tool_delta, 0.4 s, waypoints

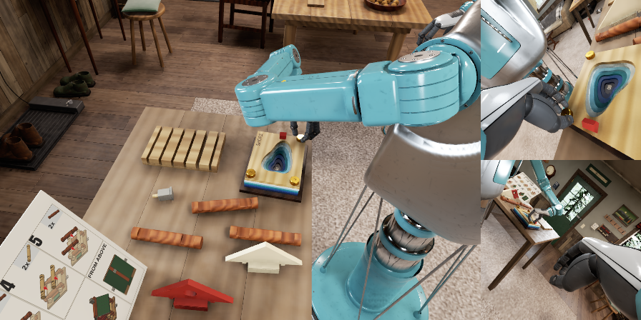R 628 545 1051, -34 94 -4, -93 -34 -11, 12, tips 16 33 125, 21 60 126, 4 60 125. L 185 670 757, -1 100 0, -69 -1 73, 18, tips 19 -32 124, 25 -65 126, 4 -66 126. Base. Camera 748, 0 72 69, 100 -1 0

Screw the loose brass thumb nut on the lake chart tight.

R500500500500500500499t500500500i500500500m500500500 L500501388500500496519t496511500i499492500m503493499
